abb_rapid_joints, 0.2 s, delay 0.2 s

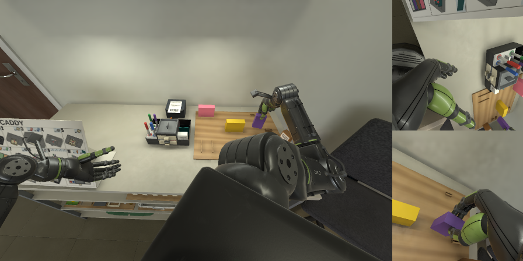R joints -48 33 82 102 42 -78 24, 66 -725 138, 0 0 -100, 28 -96 0, 20, tips 15 29 124, 24 63 125, 7 64 125, -10 41 57, -22 41 52. L joints 63 10 -65 74 92 -72 110, 463 -144 183, -43 -88 -20, -28 -8 96, 96, tips 15 12 123, 21 -106 124, 4 -106 125, -13 -107 122, -28 -104 102. Torso joints 452. Base. Head -58 47. Camera 63 -71 621, 36 -58 -73, -85 -53 0
T_ROB_R: MoveAbsJ [-47.8,32.9,81.8,102.3,42.3,-77.8,24.0], vmax, fine, tool0;
T_ROB_R: g_MoveTo 19.6;
T_ROB_R: Set_thumb [15.4,28.8,124.1];
T_ROB_R: Set_index [23.7,63.4,125.4];
T_ROB_R: Set_middle [6.8,63.5,125.4];
T_ROB_R: Set_ring [-9.7,40.9,57.4];
T_ROB_R: Set_little [-21.6,41.2,51.8];
T_ROB_L: MoveAbsJ [63.4,10.1,-64.7,74.1,92.0,-72.4,109.6], vmax, fine, tool0;
T_ROB_L: g_MoveTo 96.0;
T_ROB_L: Set_thumb [15.0,12.0,123.1];
T_ROB_L: Set_index [21.1,-105.7,124.2];
T_ROB_L: Set_middle [4.0,-106.2,125.3];
T_ROB_L: Set_ring [-12.6,-106.9,121.5];
T_ROB_L: Set_little [-28.2,-104.4,102.2];
Set_torso [452.0];
Set_base [0.0,0.0,0.0];
Set_head [-58.0,47.0];

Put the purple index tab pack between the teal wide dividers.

T_ROB_R: MoveAbsJ [-47.4,32.6,85.1,104.3,48.2,-77.4,20.3], vmax, fine, tool0;
T_ROB_R: g_MoveTo 5.0;
T_ROB_R: Set_thumb [17.1,45.9,118.6];
T_ROB_R: Set_index [22.9,54.6,123.1];
T_ROB_R: Set_middle [6.2,54.7,122.0];
T_ROB_R: Set_ring [-10.5,41.6,56.8];
T_ROB_R: Set_little [-21.3,41.0,51.8];
T_ROB_L: MoveAbsJ [63.4,10.1,-64.7,74.2,92.1,-72.4,109.7], vmax, fine, tool0;
T_ROB_L: Set_index [21.1,-105.6,124.2];
Set_base [0.1,0.0,0.0];
